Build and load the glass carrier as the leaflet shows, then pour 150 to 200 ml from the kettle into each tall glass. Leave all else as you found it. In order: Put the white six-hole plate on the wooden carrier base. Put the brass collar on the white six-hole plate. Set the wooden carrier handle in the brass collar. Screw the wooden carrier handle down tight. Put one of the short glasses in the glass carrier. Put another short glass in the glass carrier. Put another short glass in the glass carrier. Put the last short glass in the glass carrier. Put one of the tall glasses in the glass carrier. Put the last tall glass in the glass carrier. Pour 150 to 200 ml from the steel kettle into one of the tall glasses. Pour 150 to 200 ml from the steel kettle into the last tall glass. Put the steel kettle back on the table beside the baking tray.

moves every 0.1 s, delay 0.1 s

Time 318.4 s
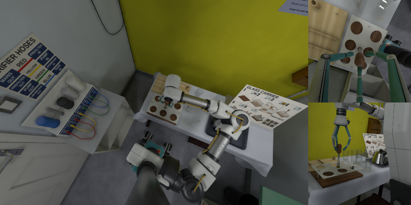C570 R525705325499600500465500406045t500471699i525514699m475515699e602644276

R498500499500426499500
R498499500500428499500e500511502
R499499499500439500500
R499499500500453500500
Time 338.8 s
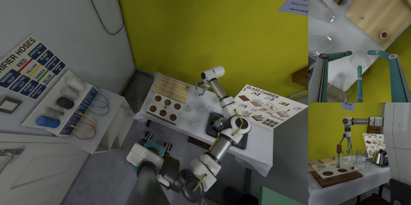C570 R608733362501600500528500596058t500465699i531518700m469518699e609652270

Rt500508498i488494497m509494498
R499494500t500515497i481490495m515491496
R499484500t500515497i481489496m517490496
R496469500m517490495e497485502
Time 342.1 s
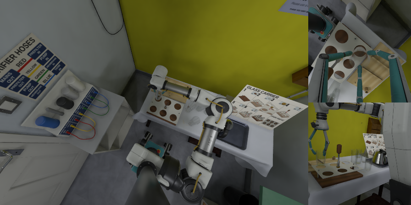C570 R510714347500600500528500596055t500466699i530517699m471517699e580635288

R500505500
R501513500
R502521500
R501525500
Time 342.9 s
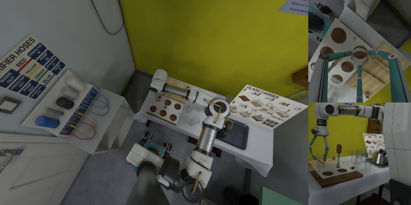C570 R510724347501600500529500596055t500466699i530517699m471517699e580640289

R499510500
R498507500
R498504500
hold
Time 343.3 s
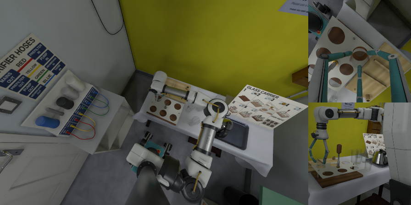C570 R510728348501600500529500596055t500466699i530517699m471517699e580643289

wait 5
R499500500
hold
hold
Rt500507498i492494498m508495498
R499499499t500501500i500500501m500500501
R499498499t500499500i501501500m499501500
R499496499t500499500i501501500m499501500
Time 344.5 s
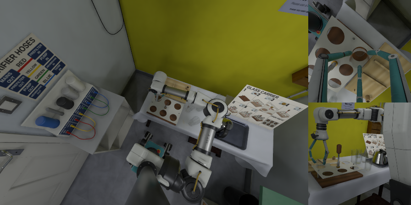C570 R510728348500600500529500596059t500465699i532518700m469518700e580643290

R499488500t500498500i501501499m498501499
R499476500t500497500i502501500m498501500
R500460500t500492500i507503500m493504500e499478496
R501448499t500487500i511506500m489506500e499471494
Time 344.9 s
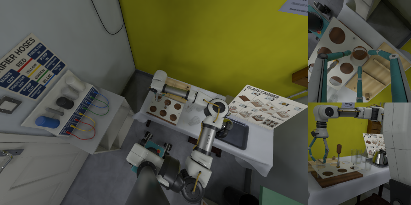C570 R511723348500600500529500596066t500460699i535520699m466520699e580640289

R504440498m490505500
R508438496500501500500
R519441493500503500500
R530446491500504500500
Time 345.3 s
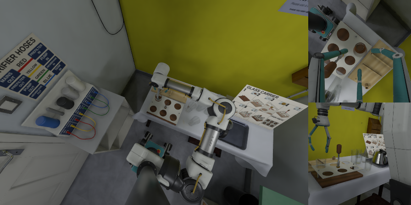C570 R513706347500600500529500596087t500450699i543525699m457525699e581632287

R544456488499506499500
R555468486499507499500e536486472
R562481484499509500500e542491468
R566490483500509500500
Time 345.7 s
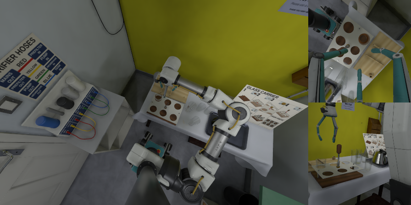C570 R530692343501600500537500593087t500450699i544525699m457525699e593625277

R567495481500509500500
R568498481500509499500
R568499480499509499500
R568499480499510499500e537507461
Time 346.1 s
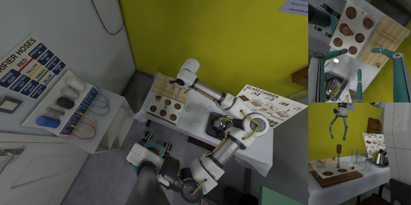C570 R552691337500600500546500589087t500450699i544525699m457525699e608626264

R567498480499510500500e535507459
R568497480500510500500e532505459
R568497480500509500500e530508459
R569498479500509499500e527507458
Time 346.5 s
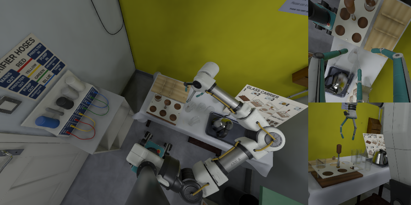C570 R571691331500600500554500584087t500450699i544525699m457525699e615627254

R569500480500509499500
R569501482500509499500
R567501483500509499500
R566503484499509499500
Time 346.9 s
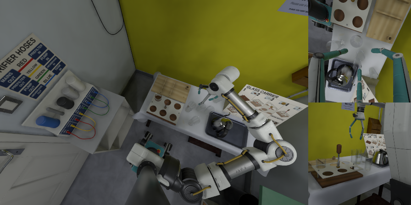C570 R596691325500600500564500577087t500450699i544525699m457525699e625631238

R563510484499509499500
R557518484500508499500e512514475
R547528486500507499500e511517478
R536536488500505499500e510519480
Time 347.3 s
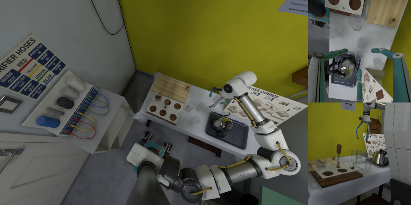C570 R614695320500600499570500572087t500450699i544525699m457525699e628634232

R524544491e508521487
R515547495500502500500e506520492
R507547497
R502543499
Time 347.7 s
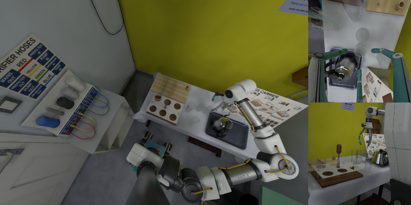C570 R622709318500600499572501569087t500450699i544525699m457525699e631640227

R500534499
R500522499
R499511499
R499505499
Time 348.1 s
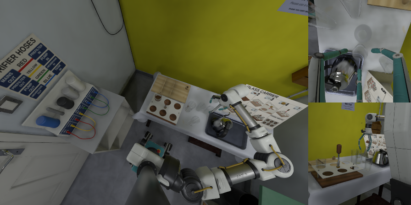C570 R623720318500600499573501569087t500450699i544525699m457525699e631645226

hold
hold
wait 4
R498497500
hold
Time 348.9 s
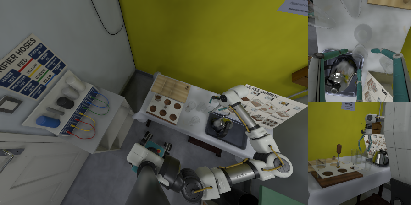C570 R623721318500600499573500569087t500450699i544525699m457525699e632646226

hold
hold
hold
R497507500
R495516501
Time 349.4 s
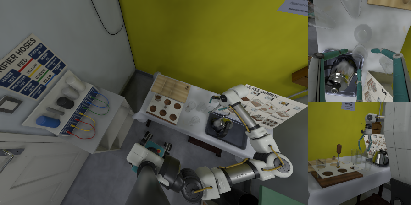C570 R623721318500600499573500569087t500450699i544525699m457525699e632646226

R495525500
R496528500501500499500
R497525499
R498518499
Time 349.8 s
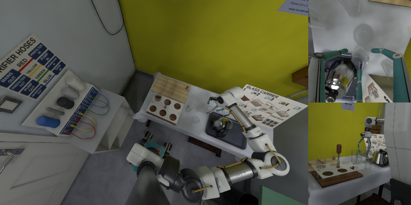C570 R622729318501600500573500569087t500450699i544525699m457525699e632649227

R499509499500500500500
R499503500
R499500500
hold
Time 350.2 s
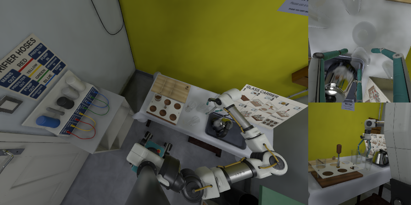C570 R622733318501600500573500569087t500450699i544525699m457525699e632651227

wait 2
Rt500505500i496498500m505498500
hold
Rt500505500i496498500m504498500
Rt500505500i496498500m504497500
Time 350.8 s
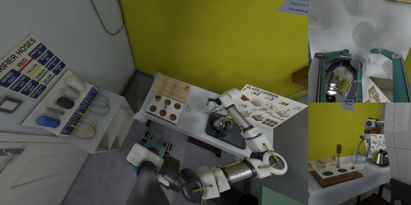C570 R622733318501600500573500569078t500455699i540523699m461523699e632651227

Rt500505500i496498500m504497500
Rt500505500i496498500m504497500
Rt500504500i496498500m504498500
Rt500504500i496498500m504498500
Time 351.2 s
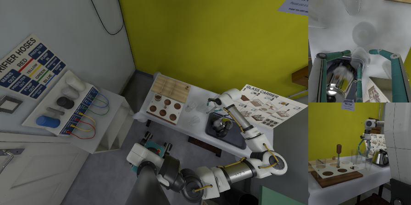C570 R622733318501600500573500569067t500461699i535521699m466520699e632651227

Rt500504500i496497500m504498500
Rt500504500i496497500m504498500
Rt500504500i496498500m504498500
Rt500504500i500501500m500501500
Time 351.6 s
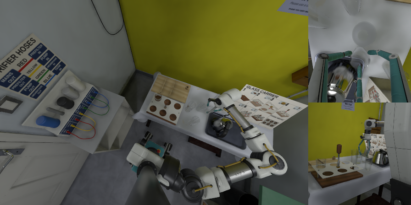C570 R622733318501600500573500569059t500465699i532518699m469518699e632651227

Rt500502500i496498499m504498499
Rt500506499i489493498m511493498
Rt500511498i482489496m518489496
Rt500513497i482490496m519489496
hold
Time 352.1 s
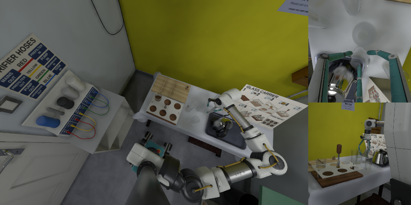C570 R622733318500600500573500569056t500467699i531517699m470517699e632651227

hold
R498493500m518490495
R498482500e500493498
R499466500e499484499
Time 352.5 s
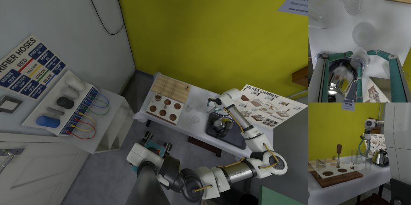C570 R622732318500600500573500569055t500467699i530517699m470517699e632651227

R500450501
R499439500
R498433500
R494433500
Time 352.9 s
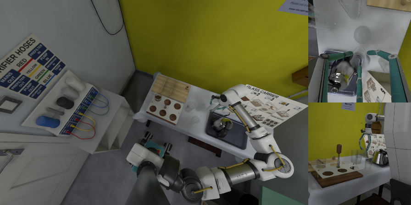C570 R622717318501600500573500569055t500467699i531517699m470517699e631645226

R487434501500502500500e494474505
R475439504500503500500e491473511
R461445508500505500500e489474515
R448457511500507500500e487475521
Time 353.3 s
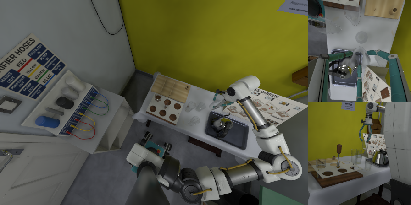C570 R615694319500600500575499567055t500467699i531517699m470517699e628634229

R438471513500508500500
R432484514499509500500
R428493515499509500500
R426497515500510500500
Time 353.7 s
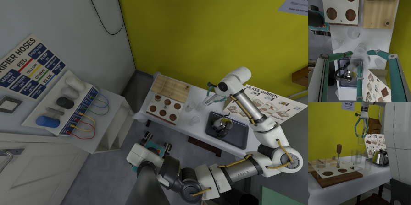C570 R595688324501600500581500559055t500467699i531517699m470517699e624628238

R425499515500510500500e479489535
R426499514500510500500i482491495e477488534
R427501514500510501500e474486535
R428501514501510501500
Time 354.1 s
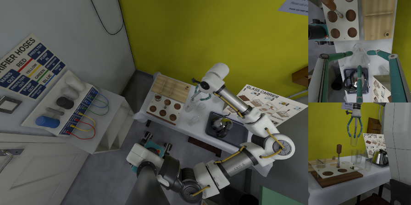C570 R575687328501600499586499551055t500467699i530517699m470517699e618624247

R428500515501510501500
R428501514500509500500
R430505514500509500500
R435514512500509500500
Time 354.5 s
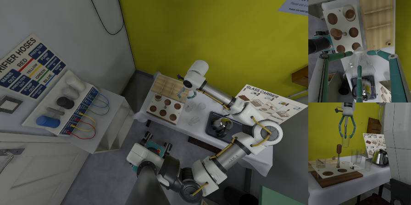C570 R550689335501600499592499540055t500467699i530517699m470517699e606620263

R443523510501508500500e472503529
R455533507501506501500e479510525
R467541504500504501500e486515520
R478546502500503501500
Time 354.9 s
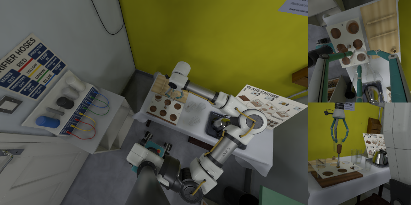C570 R536697337501600500594499533055t500467699i530517699m470517699e599621270

R487547501
R493540501
R496528500
R497516500i482492496m519491495
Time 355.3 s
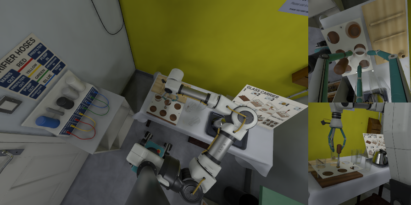C570 R531711338500600499595500531055t500467699i530517699m469517699e597627275

R498508500
hold
hold
hold
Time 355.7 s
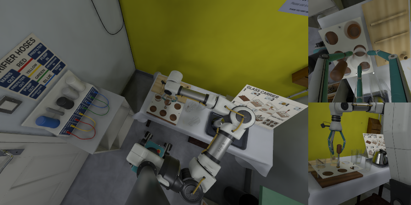C570 R531714338500600500595500531055t500468699i530518699m470518699e597629275

hold
R498505500
R498511501
R498519501
R499523501
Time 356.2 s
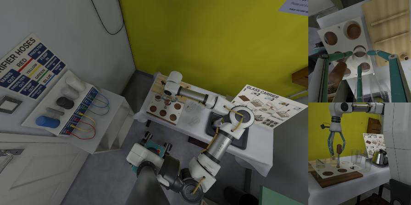C570 R531717338500600500595500532055t500468699i530518699m470518699e597630276

R499523500
R499520499
R498516499e501506501
R499513499e501506501
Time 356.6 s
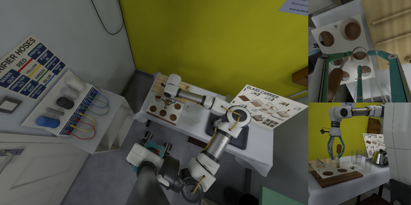C570 R531724339500600500595500531055t500468699i530518699m470518699e597635277

R499509499e500504501
R499506500
R499503500
hold
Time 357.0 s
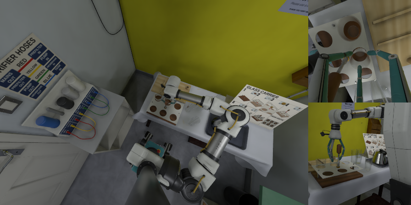C570 R531728339500600500595500531055t500468699i530518699m470518699e597636278

hold
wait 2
Rt500506499i491496498m510495498
Rt500501500i500500501m500500501
R499498500t500499500i501500500m499500500
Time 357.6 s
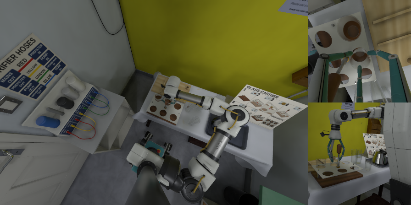C570 R531728339500600500595500532057t500467699i531518700m469518700e597636278

R499496500t500498500i501500500m499500500
R498487500t500498500i501501499m499501499
R498476499t500497500i502501500m498501500
R498460499t500490500i507504500m493504500
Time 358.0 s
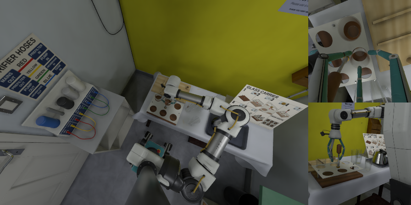C570 R531725339500600500595500532062t500464699i533519699m466520700e597635277

R498448499t500484500i511506500m489506500
R501440499t500488500m492505500e499470491
R505436499500499500500
R515438501500497500500
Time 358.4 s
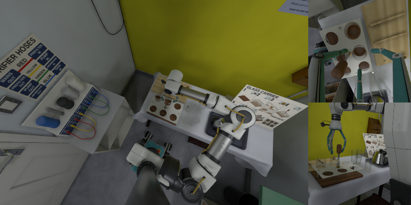C570 R531710339500600500595500531087t500450699i543525699m457525700e597629275

R527444504500494500500
R542457507500491500500
R554469508499489500500
R563483507499488499500
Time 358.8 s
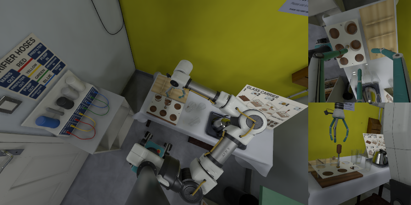C570 R541693340500600500592500538088t500449699i544525699m457525700e600621270

R568492504500487499500e527508477
R570498500500486499500
R570500495500486499500
R569500488500486499500
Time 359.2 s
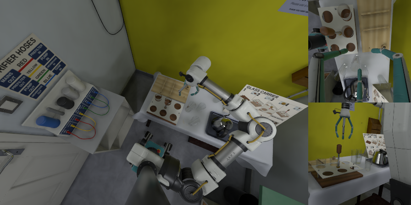C570 R566691341500600500585500553088t500449699i544525699m457525700e611625261

R567500482500486499500
R564500475500486499500e529510462
R561502471500486499500
R556509471500487499500
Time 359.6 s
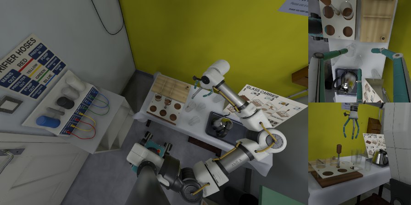C570 R587691334500600500576500566088t500449699i544525699m457525700e620628248

R550519473500489500500
R540530478499491500500
R530539484499494500500
R519544490499496499500e510521488
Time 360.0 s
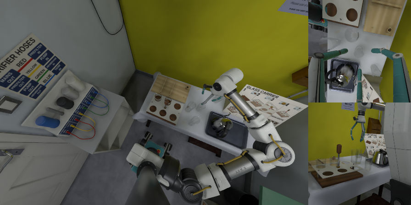C570 R601699327500600500568500574088t500449699i544525699m457525700e626635238

R510546494500498499500e508521491
R504545497e506519494
R501541498
R499532499
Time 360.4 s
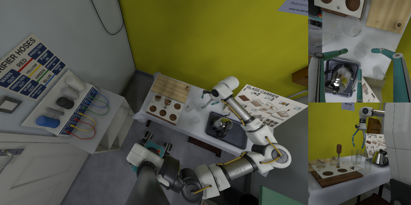C570 R605714325500600500566500575088t500449699i544525699m457525700e628641236

R498521499
hold
R498503500
hold
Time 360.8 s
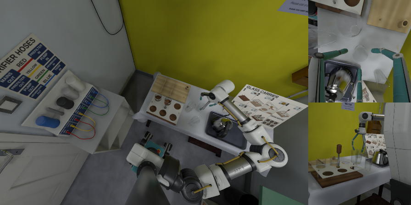C570 R604720325501600500566500575088t500449699i544525699m457525700e628643236

R498500500
hold
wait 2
R499507501
R500516502
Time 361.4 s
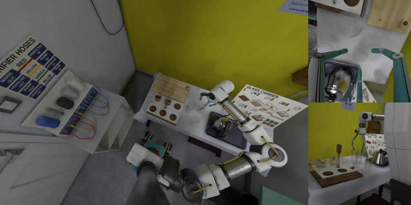C570 R604720325501600500566500575088t500449699i544525699m457525700e628644236

R500526502
R499530502
R498526500
R498519499500500500500
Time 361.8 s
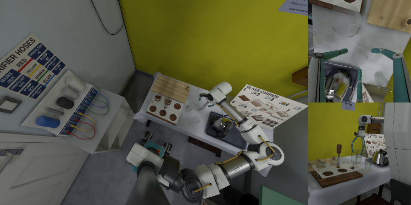C570 R605728326500600500566500575088t500449699i544525699m457525700e629648237

R499510499
hold
hold
hold
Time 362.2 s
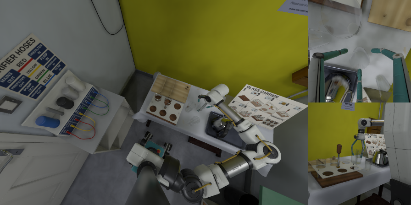C570 R605732326500600500566500575088t500449699i544525699m457525700e629650237

hold
Rt500505500i496497500m504497499
hold
Rt500505500i496498500m504497500
Rt500505500i495498500m504498500
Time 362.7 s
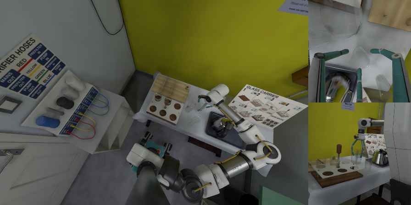C570 R605732326500600500566500575079t500454699i540523699m460523699e629650237

Rt500505500m504498500
Rt500505500i496498500m504498500
Rt500505500i496497500m504498500
Rt500505500i496497500m504498500
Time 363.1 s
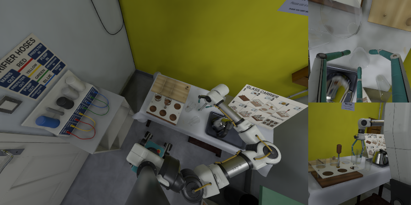C570 R605732326500600500566500575068t500460699i536521699m465520699e629650237

Rt500504500i496497500m504498500
Rt500504500i496498500m504498500
Rt500504500i496498500m504498500
Rt500499500i496498500m499500500
Rt500504499i494497499m506496499
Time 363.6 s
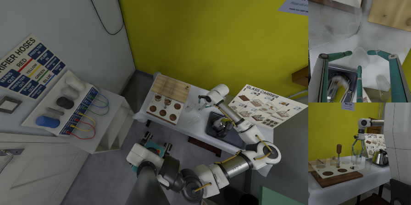C570 R605732326500600500566500575058t500465699i531518700m469518699e629650237

Rt500510498i488493497m513492497
R498493500t500515497i483490495m519489495
R498483500e499491500
R499467500e499484498
R499451499e498477498
